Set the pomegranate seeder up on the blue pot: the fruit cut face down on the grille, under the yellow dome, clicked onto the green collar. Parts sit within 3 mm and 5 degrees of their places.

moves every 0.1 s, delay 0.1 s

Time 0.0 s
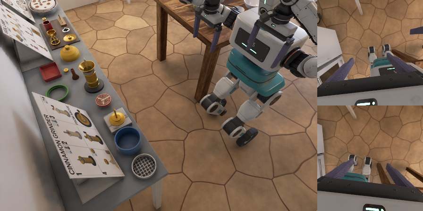C554 R558668473500600500448500585128e537634536 L609649424500600501448499585128e653617374

hold
R500498500 L500498500
R500493500e500493500 L500493500e500493500
R500487500e500486500 L500487500e500486500
R500481500e500481500 L500481500e500481500
R500477500e501479499 L500477500e499479501
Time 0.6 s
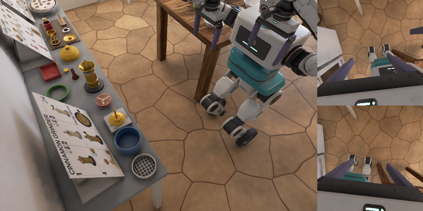C554 R558664473500600500448500585128e537631536 L609645424500600501448499585128e653614374

R500475500e501478499 L500475500e499478502
R500478500e501479499 L500478500e500479501
R500480500e500480500 L500480500e500480500
R500480500e500480500 L500480500e500480500
R500480500e500480500 L500480500e500480500
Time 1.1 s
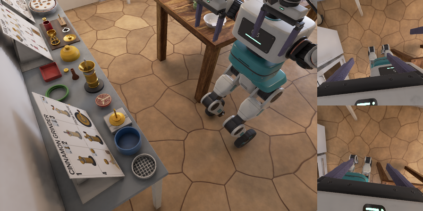C554 R557651473500600500448500585128e537620536 L609632423500600500448500585128e653602375

R500480500e500480500 L500480500e500480500
R500481500e500480500 L500481500e500480500
R500481500e500481500 L500481500e500481499
R500481500e500481500 L500481500e500481500
R500481500e500481500 L500481500e500481500
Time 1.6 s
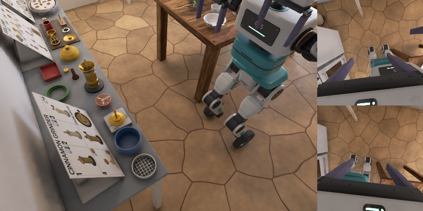C554 R557640473500600500448500585128e537608536 L609621424500600501448499585128e653591375

R500482500e500481500 L500481500e500481500
R500482500e500481500 L500482500e500481499
R500485500e499483501 L500486500e501482498
R500491500e498488502 L500491500e501487498
hold
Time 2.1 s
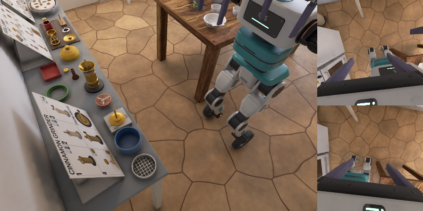C554 R558631473500600500447500585128e537598536 L609612424500600501448499585128e653581374

hold
hold
hold
hold
B502500499
B512500493
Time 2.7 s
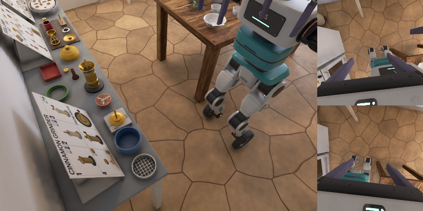C554 R558630473500600500448500585128e537597536 L609611424500600501448499585128e653580374

B527500484
B542499476
B551498471
R498501500 B556498468
L500500501 B555499468
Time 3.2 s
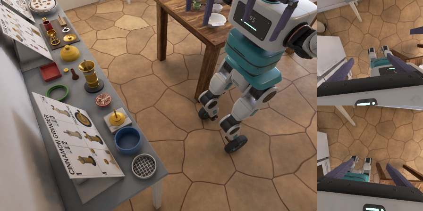C554 R539630470500600500454500589128e526597536 L587612417500600501455499589128e631579366

B549499472
L500500500 B538499478
B523499486
L503499501 B509500495
B508500500
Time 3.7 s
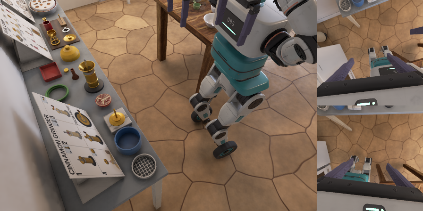C554 R519631470500600500462500593128e510597536 L561612413501600501462500593128e598580357

B519500501
B535500500
B548500500
B556500500
B559500500
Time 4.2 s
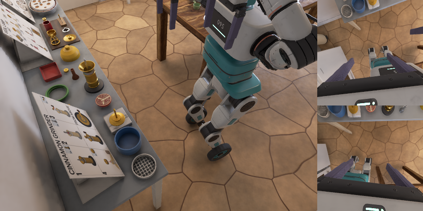C554 R504630463500600500462500592128e497597531 L547612406500600500462499593128e586580351

B559500500
B556500500
B549500500
B539500500
B527500500
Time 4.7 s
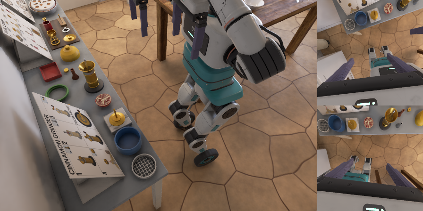C554 R476631452500600500462500592128e468597519 L519612395500600501462499593128e557580340

B513500500
B507500504
B516500512
B532501522
R495502497 B546501530
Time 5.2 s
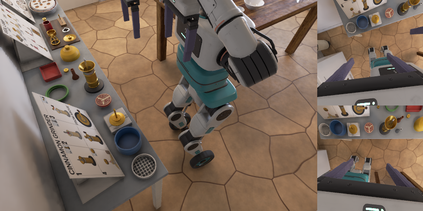C554 R468630447499600500460500591128e457597513 L513611391499600500460500592128e549579336

B554502536
R500500499 L500500499 B556502537
B553502535
B544501530
B531501521
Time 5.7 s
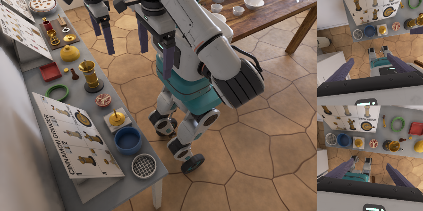C554 R443631420500600500448500585128e425597486 L494612370500600501448499585128e539580322

B516500511
hold
hold
hold
hold
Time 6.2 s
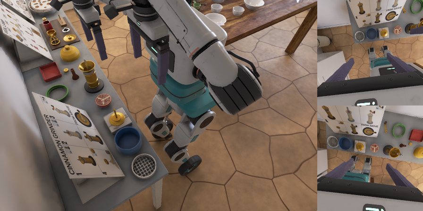C554 R439630415500600500445500584128e416597477 L491611367500600501446499584128e536580318

R499500500
hold
L500500501
hold
hold
R499501500500500500460
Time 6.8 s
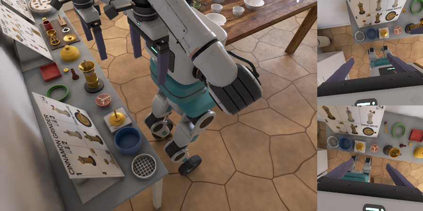C554 R438630415500600500445500584128e416597478 L491612367500600501446499584128e536580318

R491507503500500500460e500501509
R482515506500500500460e500502518
R472523510500500500460e501502526
R465528512500500500460e503502530
R461531513500500500463e503504529
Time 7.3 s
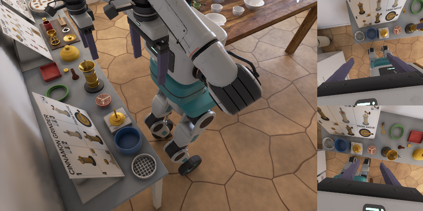C554 R429638418500600501445499584067e416598485 L491612367500600501446499584128e536579318

R460532514e500511525
R460533514e497518520
R460533514e497520518
R460533514
R460533514
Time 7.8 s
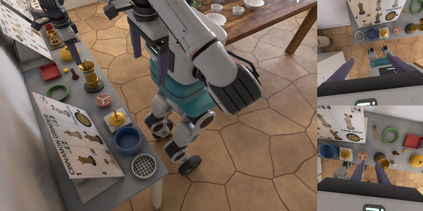C554 R407656426501600500445500584041e416605497 L491612367500600501446499584128e536580318

R460533514
R460533514
R461533514
R461533513
R460533513
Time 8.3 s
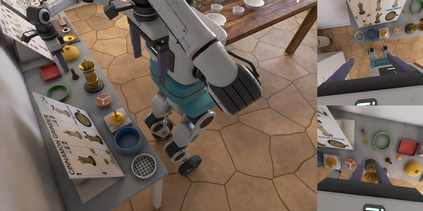C554 R385675433501600501445500584041e414615501 L491612367500600501446499584128e536580318

R459534513
R459534513
R460533513
R463532512
R466531510
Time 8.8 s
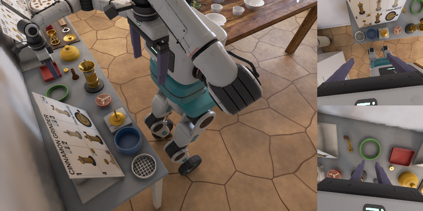C554 R363694441501600501445500584041e412623498 L491612366500600500446499584128e536580318

R471528508
R478525506
R487521502
R494517499
R498509499
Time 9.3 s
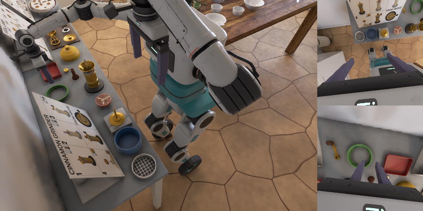C554 R351708445501600501445500584041e410630490 L491612367500600500446499584128e536580318

hold
hold
hold
hold
R499510500
R498520500
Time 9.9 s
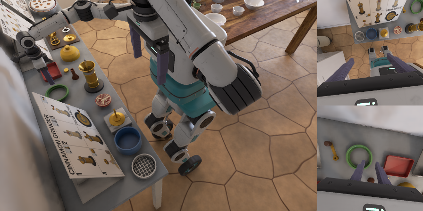C554 R351709445500600501445499584041e410631490 L491612367500600501446499584128e536580318

R498526500e499507493
R498526500e501508495
R499521500
R500516500
R500509500
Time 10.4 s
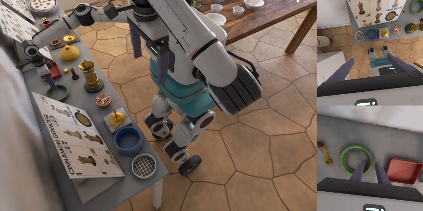C554 R350722445500600501445500584041e409636487 L491612366500600501446499584128e536580318

R499504500
R499501500
hold
R501500500500500500460
hold
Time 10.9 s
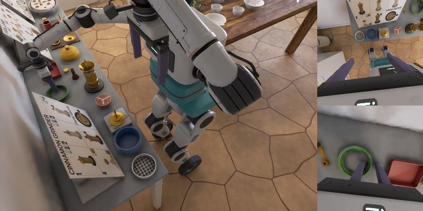C554 R350724445500600500445500584041e409638486 L491612367500600501446499584128e536580318

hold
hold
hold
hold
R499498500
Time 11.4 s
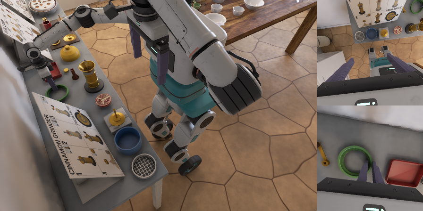C554 R350724445500600500445500584016e409638486 L491612367500600501446499584128e536580318

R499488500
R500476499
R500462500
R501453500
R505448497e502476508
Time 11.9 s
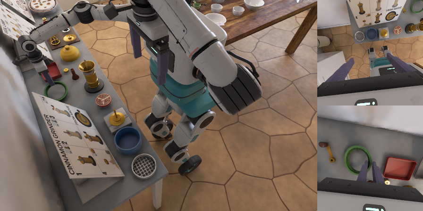C554 R350711445499600500445499584017e409633488 L491612367500600501446499584128e536580318

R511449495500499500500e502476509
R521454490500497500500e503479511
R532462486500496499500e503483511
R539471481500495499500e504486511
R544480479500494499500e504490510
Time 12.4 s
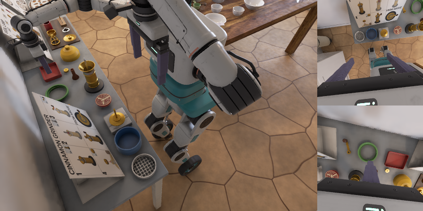C554 R361686440499600500442499581000e411622495 L491612367500600501446499584128e536580318

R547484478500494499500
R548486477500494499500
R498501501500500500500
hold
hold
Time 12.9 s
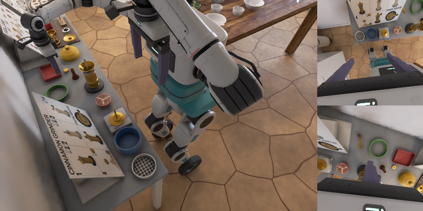C554 R373681434498600501437498578000e412618498 L491612366500600501446499584128e536579318

hold
hold
R491508503500499500540
R480517507500497500500
R471524510500495499500
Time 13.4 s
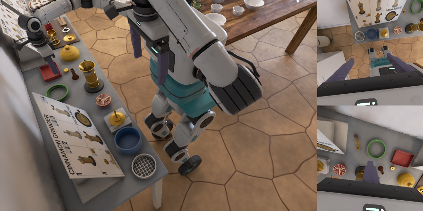C554 R370684435499600500436499577000e412620498 L491612367500600501446499584128e536579318

R465528512500494500500
R464531513500494500500e496510485
R465532512500494500500
R471529510500495501500
R478526507500496501500
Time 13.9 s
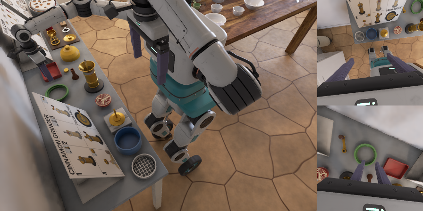C554 R352700442501600500428500569040e410626490 L491612366500600500446499584128e536580318

R486522505500497501500
R493518502
R498510500
R499503500
hold
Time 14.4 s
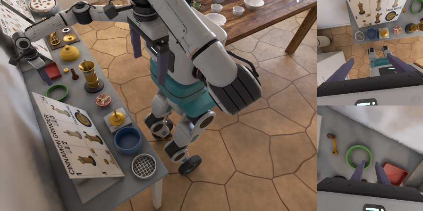C554 R347709444500600500426500567040e409632484 L491612367500600500446499584128e536580318

hold
R500509501
R500519501
R500526501
R499527501
R500523500
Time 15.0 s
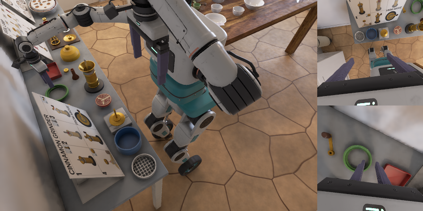C554 R347716444500600500426500567040e409635483 L491612367500600501446499584128e536580318

R500516500
R499508500
R500504500
hold
hold
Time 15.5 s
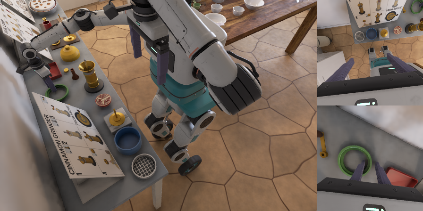C554 R347724444500600500426500567040e409639482 L491612367500600501446499584128e536580318

hold
R499500500500500500460
hold
hold
hold
hold
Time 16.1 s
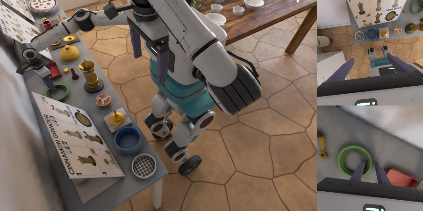C554 R347724444500600500426500567030e409639481 L491612367500600501446499584128e536580318

hold
hold
hold
R500493500
R500482500e500487505
R500468501
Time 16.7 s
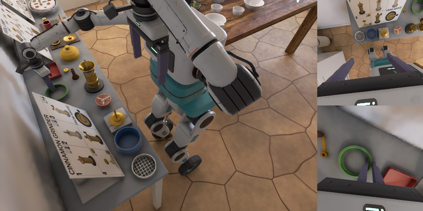C554 R347722444500600500426500567016e409639482 L491612367500600501446500584128e536580318

R500456501
R503449498
R507447496
R516451493500499499500e502476510
R527458488500498499500
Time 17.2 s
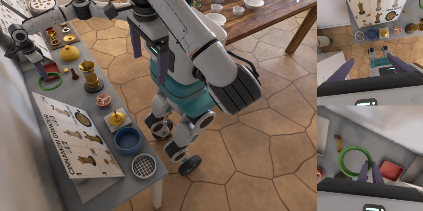C554 R349697443499600500426500567016e409628487 L491612366500600501446499584128e536579318

R537468484500498500500
R544477480500497499500
R547483478500497498500
R548485477500497499500e503491507
R548486477500497499500e502490502
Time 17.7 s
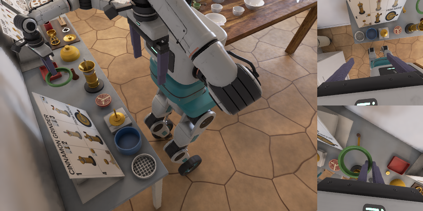C554 R371682433499600500422499563016e411620495 L491612367500600501446499584128e536580318

R548488475500497498500e500492495
R548491472500497498500e499494491
R548493470500497499500e498493486
R546495470500497499500e498493482
R545498468499497499500
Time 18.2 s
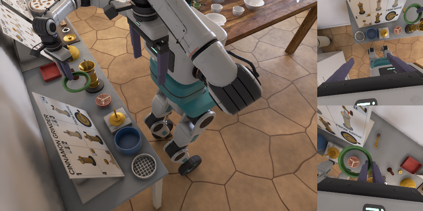C554 R397676418499600501419499559016e412615492 L491612367500600500446500584128e536579318

R543502465499496499500
R542505463500496499500
R540508463500497499500
R538510462499497499500e502496460
R537510461499497500500
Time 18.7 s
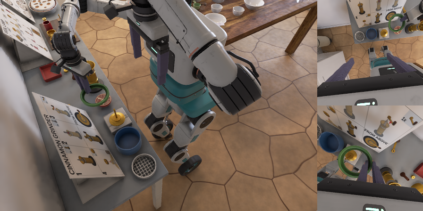C554 R420678399500600501415499553016e410613475 L491612366500600500446500584128e536580318

R537511461499497500500
R537512461499497500500
R536512461499497499500
R536513461499497499500
R535515462499497500500e519505456
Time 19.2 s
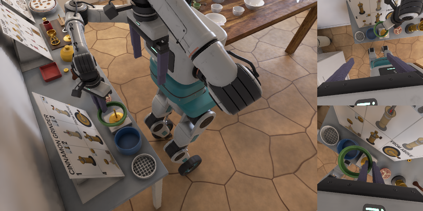C554 R440685377500600501413500549016e415614450 L491612367500600500446500584128e536579318

R529522468499497500500e518507463
R520532478
R511533488499499500500
R504525496
R501514499
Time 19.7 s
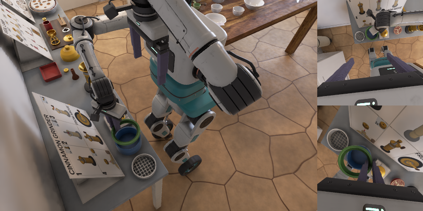C554 R452699364500600501411500545016e423620433 L491612366500600500446500584128e536579318

R500507500
hold
hold
hold
R499506501
R498513502
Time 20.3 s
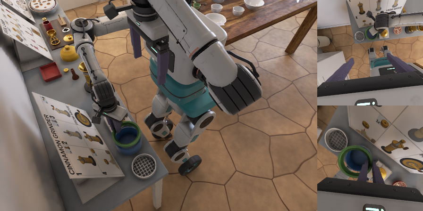C554 R452702364500600500411500545016e422623432 L491612367500600501446499584128e536579318

R499515502
R500513501
R500510500
R500508499
R500506500
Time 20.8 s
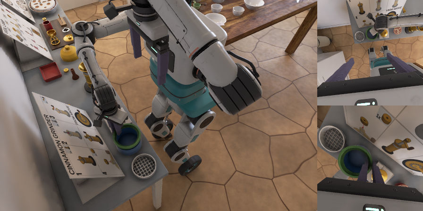C554 R451709365500600500411500545016e422626432 L491612366500600501446499584128e536579318

R500505500
R499503500
hold
hold
R499500501500500500519
hold
